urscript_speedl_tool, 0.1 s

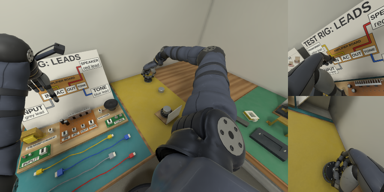R 31 459 689, 0 100 0, -97 0 23, 4, tips 15 34 107, 20 60 109, 6 44 75, -10 41 66, -21 40 60. L -380 291 330, 0 100 0, 78 0 -62, 96, tips 15 12 123, 21 -106 124, 4 -106 125, -13 -107 122, -28 -104 102. Camera 480, 0 68 73, 100 0 0

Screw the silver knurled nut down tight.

speedl(in_tool([0.000, 0.000, 0.000, 0.00, 0.00, 0.00]), a=5) # right
rq_move(249) # right
set_thumb([-0.015, -0.064, 0.021]) # right
set_index([-0.010, 0.049, 0.020]) # right
set_middle([0.000, 0.000, 0.000]) # right
set_ring([0.000, 0.000, 0.000]) # right
set_little([0.000, 0.000, 0.000]) # right
speedl(in_tool([0.000, 0.000, 0.000, 0.00, 0.00, 0.00]), a=5) # left
rq_move(0) # left
set_thumb([0.000, 0.000, 0.000]) # left
set_index([0.000, 0.000, 0.000]) # left
set_middle([0.000, 0.000, 0.000]) # left
set_ring([0.000, 0.000, 0.000]) # left
set_little([0.000, 0.000, 0.000]) # left
